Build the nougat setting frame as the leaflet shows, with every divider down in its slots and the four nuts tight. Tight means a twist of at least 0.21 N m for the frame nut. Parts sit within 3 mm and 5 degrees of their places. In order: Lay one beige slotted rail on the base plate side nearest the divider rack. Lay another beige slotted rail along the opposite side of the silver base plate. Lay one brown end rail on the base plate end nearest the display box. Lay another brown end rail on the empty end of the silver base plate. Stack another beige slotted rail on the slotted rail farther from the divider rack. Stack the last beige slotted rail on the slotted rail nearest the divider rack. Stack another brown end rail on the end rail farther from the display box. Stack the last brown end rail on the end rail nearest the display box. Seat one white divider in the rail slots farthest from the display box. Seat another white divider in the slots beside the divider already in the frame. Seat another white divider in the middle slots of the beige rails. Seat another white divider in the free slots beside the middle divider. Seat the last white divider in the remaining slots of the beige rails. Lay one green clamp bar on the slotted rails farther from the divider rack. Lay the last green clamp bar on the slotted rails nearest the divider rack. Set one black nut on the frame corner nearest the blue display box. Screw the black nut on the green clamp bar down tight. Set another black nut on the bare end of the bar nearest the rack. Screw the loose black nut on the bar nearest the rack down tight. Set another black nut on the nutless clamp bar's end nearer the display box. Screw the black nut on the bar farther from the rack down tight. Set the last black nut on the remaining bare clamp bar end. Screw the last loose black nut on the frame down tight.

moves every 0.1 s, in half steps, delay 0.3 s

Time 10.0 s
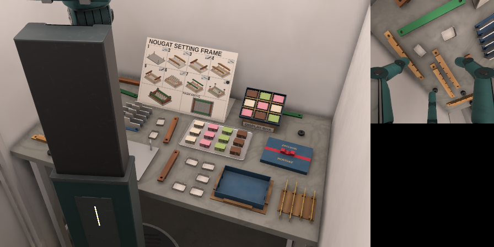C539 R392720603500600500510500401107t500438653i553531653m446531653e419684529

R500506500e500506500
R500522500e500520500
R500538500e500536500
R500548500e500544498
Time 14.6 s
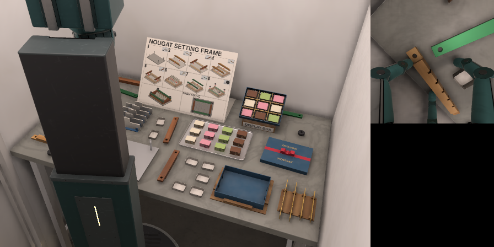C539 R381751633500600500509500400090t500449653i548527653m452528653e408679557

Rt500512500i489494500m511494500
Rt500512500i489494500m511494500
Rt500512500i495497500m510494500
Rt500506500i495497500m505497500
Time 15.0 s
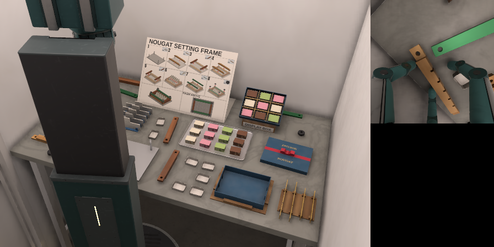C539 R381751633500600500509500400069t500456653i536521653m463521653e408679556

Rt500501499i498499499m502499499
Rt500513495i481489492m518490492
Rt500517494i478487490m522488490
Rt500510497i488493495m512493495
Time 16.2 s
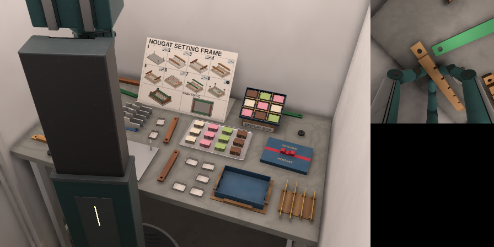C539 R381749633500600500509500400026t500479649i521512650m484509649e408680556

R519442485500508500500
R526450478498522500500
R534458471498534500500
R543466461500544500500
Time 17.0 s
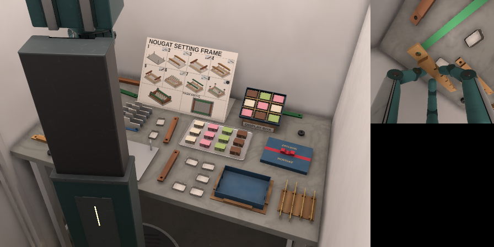C539 R392729623499600501476501403025t500479649i521512651m485508649e413690547

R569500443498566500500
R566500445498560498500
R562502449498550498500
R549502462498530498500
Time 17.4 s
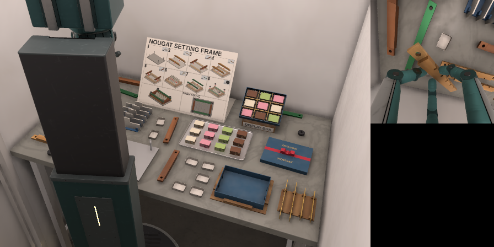C539 R407728611499600501434500425025t500479649i521512651m485508649e417696540

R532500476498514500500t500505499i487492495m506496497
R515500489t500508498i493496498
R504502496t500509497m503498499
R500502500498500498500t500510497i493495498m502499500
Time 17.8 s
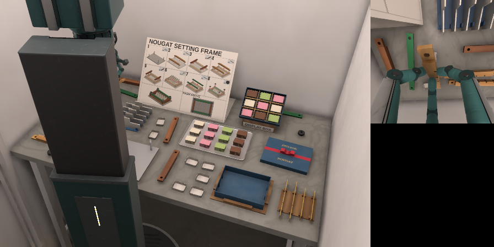C539 R417728602499600501417500444018t500478650i516509649m489506647e421699535

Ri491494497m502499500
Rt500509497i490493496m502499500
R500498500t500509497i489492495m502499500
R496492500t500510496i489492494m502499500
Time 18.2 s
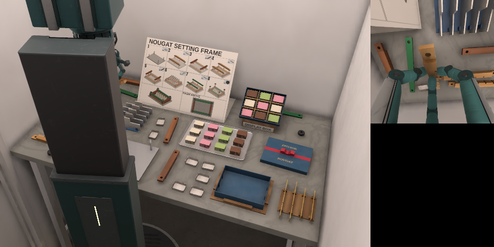C539 R418728602500600500417500444015t500480650i517510651m492504646e421699535

R492486501502498502500i489492494
R483476509502496504500i489492494
R475468514502492504500i489491494
R470464520502488506500i489491494
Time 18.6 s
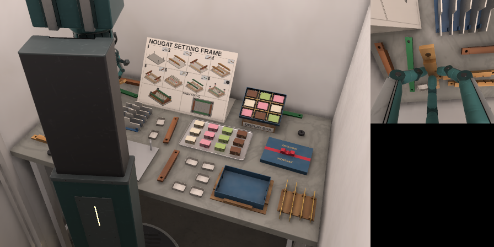C539 R417727602500600500417500444014t500480651i517510651m495503646e421699535

R468464524502484506500i489491494
R464464525500480506500i489491494
R458468525500478506500i489491494
R456472523501478508500i490491494
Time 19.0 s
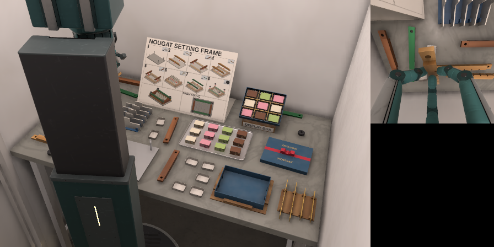C539 R411720606496600501423497437013t500480651i517510651m495503646e418695540

R456474519501480508500i490491494
R453478512502482506500i490491494
R449480508502486506500i490490494
R450484502500490506500i490490495
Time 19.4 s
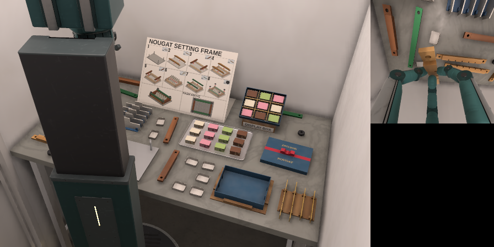C539 R402713610491600500434494425013t500480651i517510651m495503646e415691546

R454488501500494506500i490490495
R466492499500498506500i490490494
R478496498i490490494
R490498499i490490493
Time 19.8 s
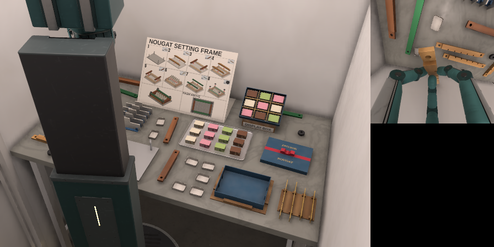C539 R391710611487599499440492420013t500481650i517510652m495503646e411688548

Rt500504499i492495496m500500501
Rt500502501i494497498m502499500
R500500500t500492505i508505505m490506506
Rt500494504i505503504m494504504
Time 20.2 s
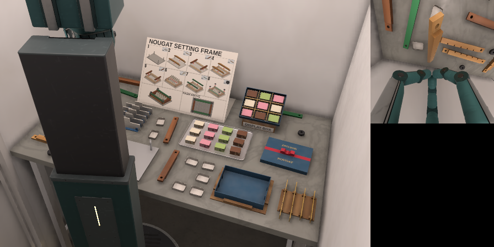C539 R388709611485599499441491420001t500489647i508505647m494503646e409687548

Rt500501500i498499500m501500500
Rt500509496i489494494m510494494
Rt500509496m511494494
Rt500494503i508505504m492505504
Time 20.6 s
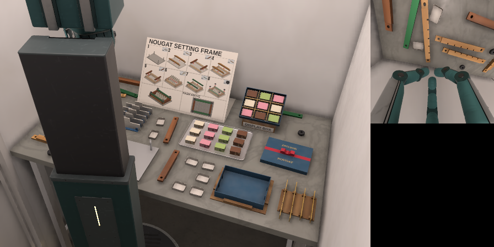C539 R388709611485599499441490420011t500484651i511507651m489506650e409687548

R508502501500498500500t500486504i514508505m486508505
R516504503500496498500t500481503i518510504m482510504
R528514504502486496500t500484501i515509501m485509501
R536526505505472492500t500491500
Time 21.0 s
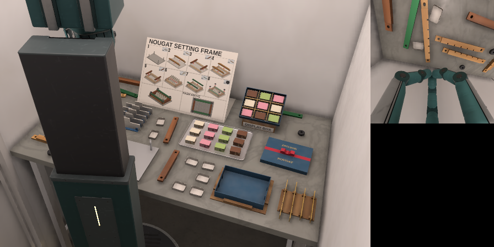C539 R388710611485599499441491420014t500483651i513507651m487507651e410688548

R536540503505462490500m495503500
R528550502505458488500
R518554501505458488500
R512554503503460490500
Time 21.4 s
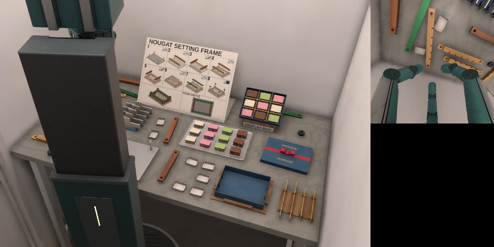C539 R395715612490600499456495410046t500468652i527516652m473516652e414691545

R508556503503468492500
R504558500502476494500
R502554498500486496500
R502550498
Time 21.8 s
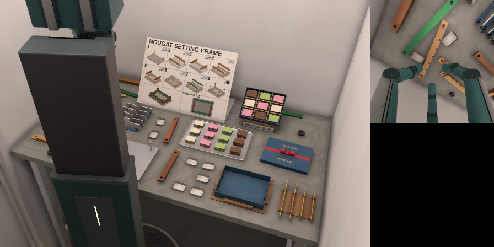C539 R398727613498600500484499401047t500468652i528516652m472516652e418696539

R502540500
R502526500
R502514500
hold
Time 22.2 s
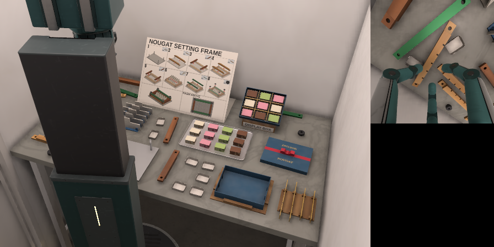C539 R399738613500600499490499401047t500468652i528516652m472516652e419698536

hold
hold
R500510500
R500524500
R500536502
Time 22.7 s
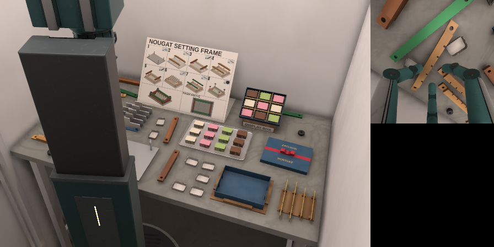C539 R399739613500600500490500401047t500468652i528516652m472516652e419698535

R500540502
R500534502
R500526500
R500520498
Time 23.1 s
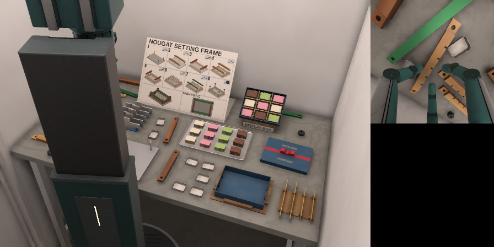C539 R399745613500600499490499401047t500468652i528516652m472516652e420699535

R500518498
hold
R500504500
hold
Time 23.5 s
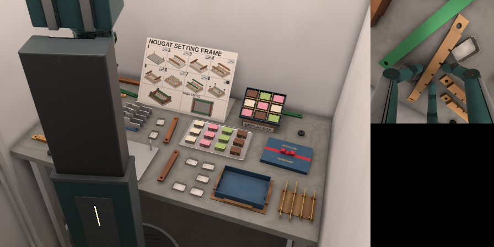C539 R399751613500600500490500401047t500468652i528516652m472516652e420699534

R500500500
Rt500502500i498499500m502499500
R500500500500496500500t500508500i493496500m507496500
Rt500512500i490494500m510494500
Rt500511500i490494500m510494500
R500498498500498500500t500504499i494497498m505497498
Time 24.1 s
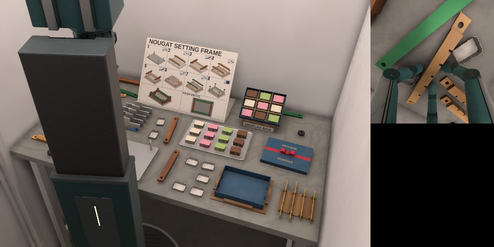C539 R399751613500600500490500400045t500469652i527516652m473516652e420699534

R500490498t500507496i490494495m509495495
R502476500t500512493i487493492m512493492
R502456502t500512494m511494494
R502444500t500514494i490494495m510494495
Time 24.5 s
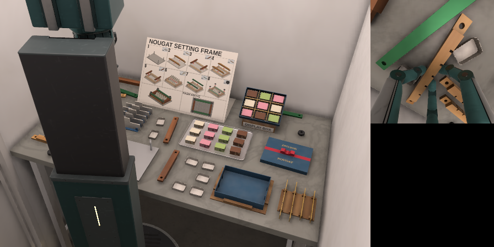C539 R399751613500600500492500400029t500476653i519511652m481511652e420699533

R502440500
R502442500
R500452500
R500468500500500500500
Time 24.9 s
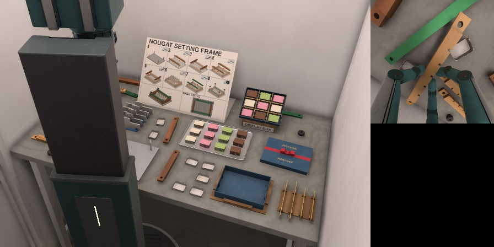C539 R399742613500600500492500400022t500475652i514508649m486508649e420699535

R500484500
hold
hold
hold
